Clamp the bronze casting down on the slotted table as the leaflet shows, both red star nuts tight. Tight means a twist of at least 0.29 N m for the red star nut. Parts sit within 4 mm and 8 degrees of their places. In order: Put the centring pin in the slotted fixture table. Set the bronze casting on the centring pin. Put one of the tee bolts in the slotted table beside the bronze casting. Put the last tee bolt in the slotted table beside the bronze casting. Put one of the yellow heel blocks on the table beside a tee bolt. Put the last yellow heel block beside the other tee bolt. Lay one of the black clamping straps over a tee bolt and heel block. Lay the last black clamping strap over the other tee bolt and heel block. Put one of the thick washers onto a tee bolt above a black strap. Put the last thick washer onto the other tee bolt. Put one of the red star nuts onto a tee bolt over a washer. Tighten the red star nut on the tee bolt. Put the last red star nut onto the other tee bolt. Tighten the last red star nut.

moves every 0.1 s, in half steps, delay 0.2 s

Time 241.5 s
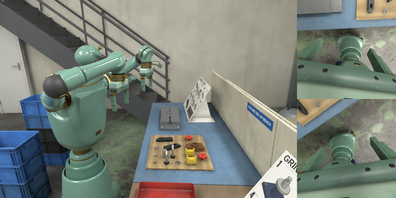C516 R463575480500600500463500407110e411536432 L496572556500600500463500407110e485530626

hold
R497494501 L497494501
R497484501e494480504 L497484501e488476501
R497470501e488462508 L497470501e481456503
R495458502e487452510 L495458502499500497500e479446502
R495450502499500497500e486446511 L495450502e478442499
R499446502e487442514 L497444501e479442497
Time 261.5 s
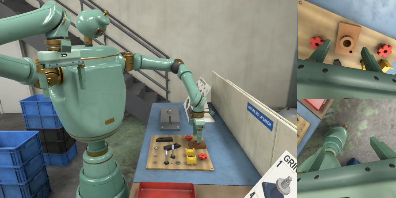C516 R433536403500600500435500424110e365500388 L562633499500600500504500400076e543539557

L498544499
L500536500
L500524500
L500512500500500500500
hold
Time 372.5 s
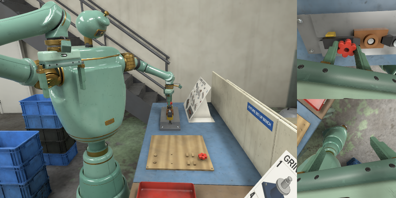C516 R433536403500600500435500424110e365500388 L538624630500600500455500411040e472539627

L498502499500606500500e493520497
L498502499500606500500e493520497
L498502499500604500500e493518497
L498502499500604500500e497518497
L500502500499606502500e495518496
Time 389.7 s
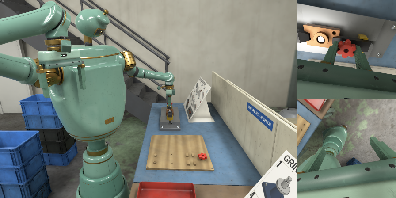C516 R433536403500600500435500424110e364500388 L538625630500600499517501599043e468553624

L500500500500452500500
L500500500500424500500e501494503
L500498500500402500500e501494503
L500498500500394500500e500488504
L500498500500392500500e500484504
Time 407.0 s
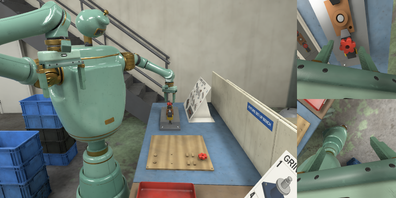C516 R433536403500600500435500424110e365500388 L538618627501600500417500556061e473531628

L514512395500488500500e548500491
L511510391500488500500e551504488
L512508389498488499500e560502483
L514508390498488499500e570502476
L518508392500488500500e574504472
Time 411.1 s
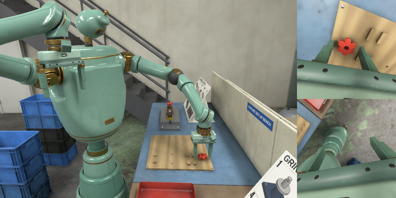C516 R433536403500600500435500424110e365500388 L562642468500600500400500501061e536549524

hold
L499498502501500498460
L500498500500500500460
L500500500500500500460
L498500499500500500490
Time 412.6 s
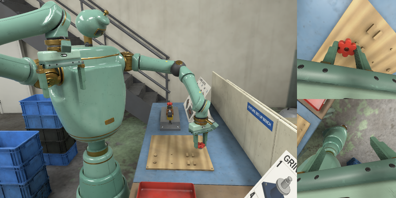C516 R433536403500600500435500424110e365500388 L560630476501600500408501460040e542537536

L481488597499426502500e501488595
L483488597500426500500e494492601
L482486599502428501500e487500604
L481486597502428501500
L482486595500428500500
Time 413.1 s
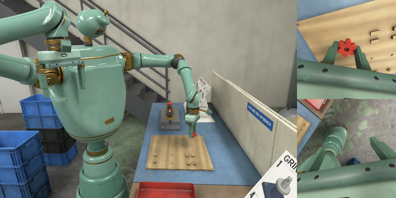C516 R433536403500600500435500424110e364500388 L555627501501600500453500412040e543531560

L482488595500428500500e465502598
L481490597501428503500e457506597
L481490597501428503500
L480488594500428500500
L478488593500428500500
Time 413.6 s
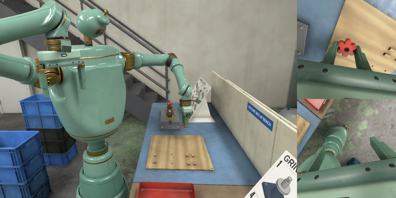C516 R433536403500600500435500424110e364500388 L550624526500600500518500402040e534531587

L480488594502428501500
L480488594502426501500e427504575
L483488593502428501500e421506570
L481488592500428500500e415504563
L481486592500428500500e416498555
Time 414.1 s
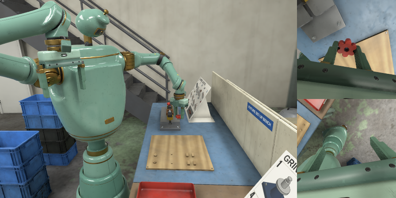C516 R433536403500600500435500424110e364500388 L544621552500600500575500434040e517530609

L482488595500428500500e415496548
L484488596502428501500e417494539
L482488595502428501500e417492533
L481488592502432501500e420492528
L482490584500444500500
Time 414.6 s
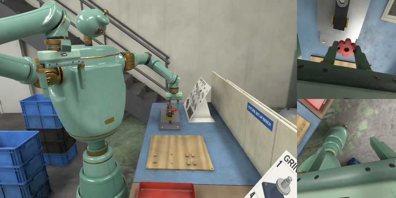C516 R433536403500600500435500424110e364500388 L539617576500600500600500496040e494530623

L485500572500460500500
L490516548500480500500
L495524522
L499518506
hold
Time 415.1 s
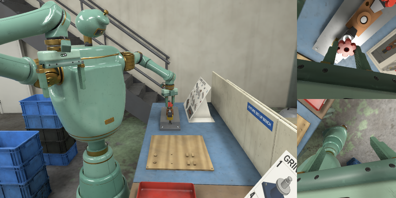C516 R432536403500600500435500424110e364500388 L534617596500600499592501539040e478528627

hold
hold
hold
hold
hold
hold
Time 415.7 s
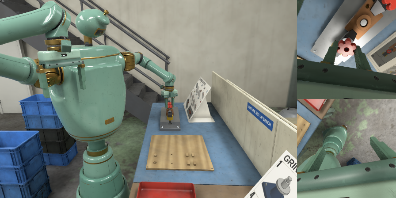C516 R433536403500600500435500424110e365500388 L534619597500600499592501539040e479529627

L499502497e500504500
L500506496e503508499
L501508498e503508499
L502510501
L500510500
L500510500
L500510500
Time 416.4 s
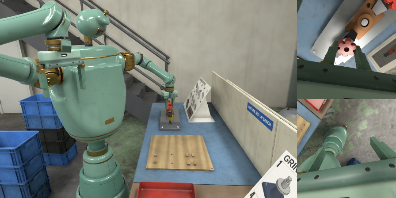C516 R433536403500600500435500424110e365500388 L535621597500600499592501539040e479530627

L500510500
L499508502
hold
hold
hold
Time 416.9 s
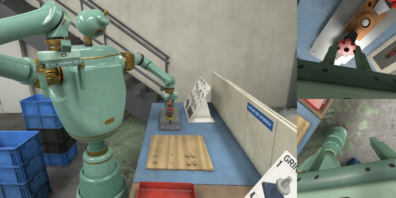C516 R433536403500600500435500424110e365500388 L535623597500600499592500539040e481531627

L499504502502518501500
L497504501502542501500e500504500
L497504501500574500500e496510500
L499504502500600500500e496508500
L499504502500612500500e498508499
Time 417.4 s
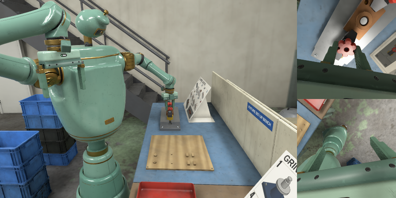C516 R433536403500600500435500424110e365500388 L535623597500600500597500525040e481531627

L499504502500614500500e498508499
L499504502500614500500e500504500
L499504502500614500500e500504500
L499504502500614500500e498506499
L499504502500614500500e496508500
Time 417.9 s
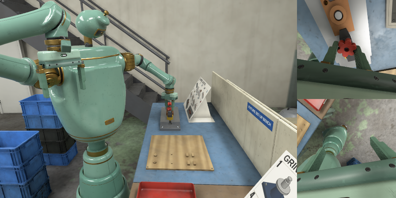C516 R433536403500600500435500424110e365500388 L535623597500600500575500434040e479533627

L499504502500614500500e496508500
L499504502500614500500e500506500
L499504502500614500500e498506499
L500504500500614500500e498506499
L498504499500614500500e497506501
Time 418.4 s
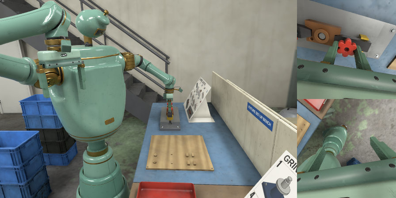C516 R433536403500600500435500424110e365500388 L535624597500600500481500402040e479534627

L498504499500614500500e497506501
L498504499500614500500e498506499
L498504499499614502500e498508499
L498504499499614502500e498508499
L498504499499614502500e498508499
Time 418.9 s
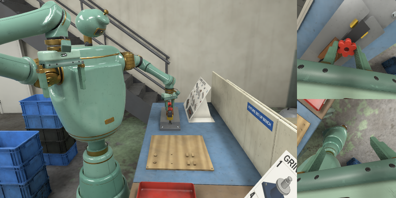C516 R433536403500600500435500424110e365500388 L535624597501600500406501467040e478535627

L498504499500614500500e498506499
L496504498500614500500e498506499
L498504499499612502500e498508499
L498504499499614502500e498508499
L496504498499614502500e498506499
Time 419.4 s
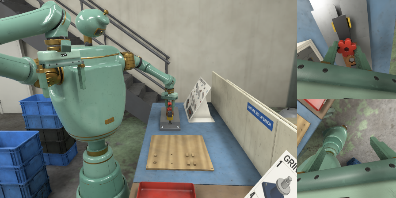C516 R433536403500600500435500424110e364500388 L535624597501600500424501564040e477536627

L496504498499614502500e498508499
L496504500499614502500e498506499
L497504501499610502500e498506499
L497504501499592502500e500502500
L497504501499570502500e500502500
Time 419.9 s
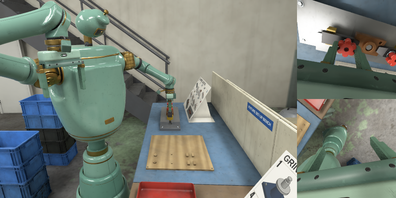C516 R433536403500600500435500424110e364500388 L535624596501600500517500599040e476538627

L497504503500540500500e498504499
hold
hold
hold
L500500500500500500500
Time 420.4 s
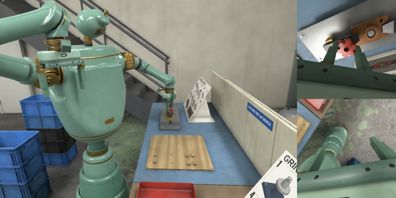C516 R433536403500600500435500424110e364500388 L535624596501600499564500577040e476539627

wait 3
L497502501500498500514
L497504501501492503500
L497502501501474503500
L500500500500452500500e500500500
L500500500500424500500e500502500
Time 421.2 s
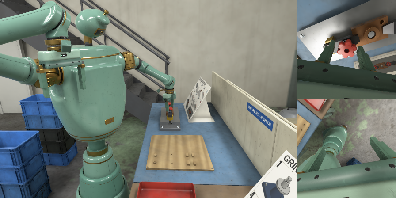C516 R433536403500600500435500424110e365500388 L534624597500600500562500578054e476539627

L500500500500404500500e500498500
L500500500500394500500e502494501
L500500500500392500500e502494501
L500500500500392500500e502496501
L500498500500392500500e502494501
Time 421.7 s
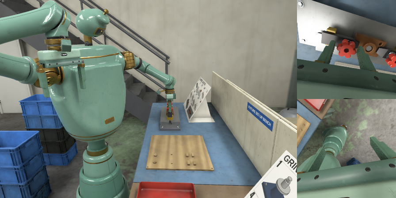C516 R433535403500600499435500424110e364499388 L535624597500600500496500600054e477538627

L499500502500392500500e502494501
L500498500500392500500e502496501
L498498499500392500500e503496499
L498500499500392500500e504496500
L500500500500392500500e504496500
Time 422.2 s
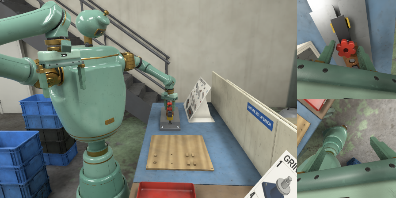C516 R433536403500600500435500424110e365500388 L535624597500600500414501550054e477537627

L500500500500392500500e504496500
L500500500500392500500e504496500
L500500500499394502500e504496500
L500498500499392502500e504496500
L500498500500392500500e504496500
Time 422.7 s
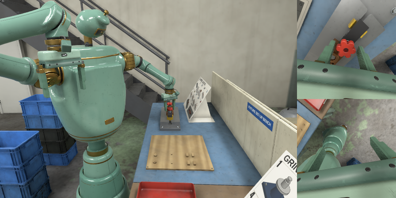C516 R433536403500600500435500424110e365500388 L535624596501600500411501455054e478535627

L500500500500392500500e504496500
L498500499500392500500e504496500
L498500499500392500500e503496499
L500500500500392500500e503498499
L500500500500392500500e502496501
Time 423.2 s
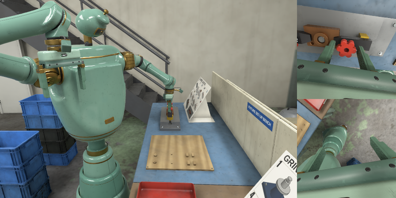C516 R433536403500600500435500424110e364500388 L535624596500600500489500401054e479534627

L500498500500392500500e503496499
L500498500500392500500e504494500
L500500500500396500500e502496501
L500498500500412500500e503496499
L499500502500432500500e500500500
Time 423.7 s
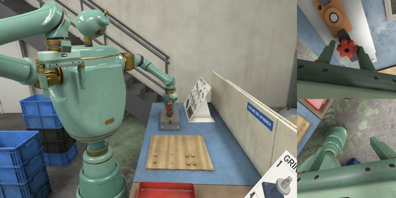C516 R433536403500600500435500424110e365500388 L534624597500600500578501437054e480533627

L500500500500462500500e497500501
Le499496502
hold
hold
L498500499500500500460
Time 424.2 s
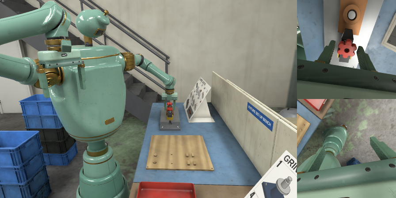C516 R433536403500600500435500424110e364500388 L535624597499600500599501483054e480533627

L498498499500500500460
L500498500500500500460
L500500500500500500490
L500500500500504500490
L500500500500520500490
